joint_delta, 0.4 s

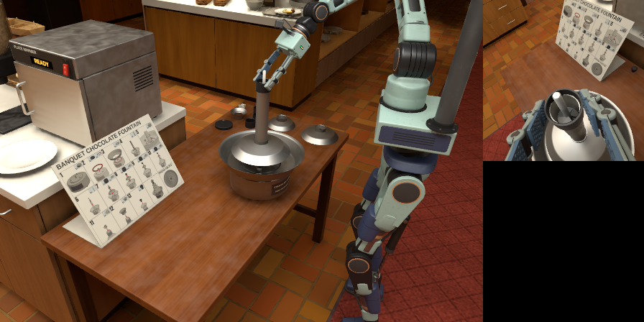R joints 81 52 93 132 -48 23 -14, 481 101 432, 44 56 -71, 79 -62 0, 52. Torso joints 449. Base. Camera 151 1313 923, 27 -80 -54, -95 -33 1

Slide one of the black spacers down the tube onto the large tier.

R497498489505494489501486
